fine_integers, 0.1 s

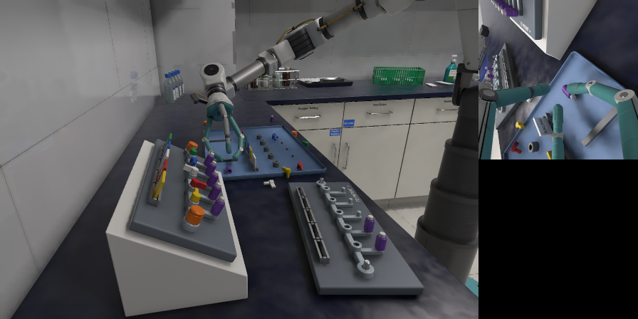R 556 -369 47, 33 75 -57, -23 -53 -82, 27, tips 0 -20 200, 18 10 200, -17 10 200. Base. Camera 947 233 326, -53 -75 -38, -81 58 -2
55557,-36854,4660,-21450,4519,-2378,2737,0,-1984,19997,1770,1045,20008,-1739,960,19989,0,0,0

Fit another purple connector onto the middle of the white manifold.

56006,-35962,2800,-21409,4712,-2462,2733,0,-2046,20002,1760,1044,20014,-1818,992,19986,3,13,-1
